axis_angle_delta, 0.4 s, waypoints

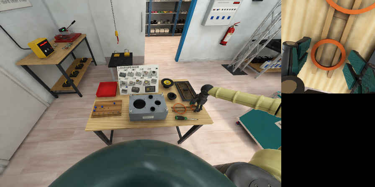R 583 -563 27, 0 0 -100, 100 -3 0, 77. Base. Head -5 48. Camera 129 -8 776, 67 -6 -74, -9 -100 0

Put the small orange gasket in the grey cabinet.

position: 0.0 -0.1 0.0; gripper: 3.7
base: 0.0 0.0 0.0
head: 0.1 0.0
